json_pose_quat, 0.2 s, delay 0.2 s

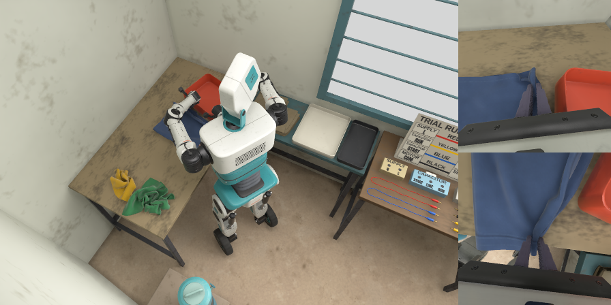R 325 -51 830, 0 0 -100, 49 -87 0, 18. L 677 43 836, 58 19 -80, 46 -88 13, 10. Base. Camera -740 469 2596, 46 -24 -85, -53 -85 -4
{"right": {"position": [0.325, -0.051, 0.830], "rotation": [0.001, -0.967, -0.256, -0.001], "gripper": 0.018}, "left": {"position": [0.677, 0.043, 0.836], "rotation": [0.017, -0.916, -0.245, -0.318], "gripper": 0.010}, "base": [0.000, 0.000, 0.000]}

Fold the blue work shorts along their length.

{"right": {"position": [0.327, -0.057, 0.831], "gripper": 0.034}, "left": {"position": [0.679, 0.038, 0.837], "gripper": 0.042}}
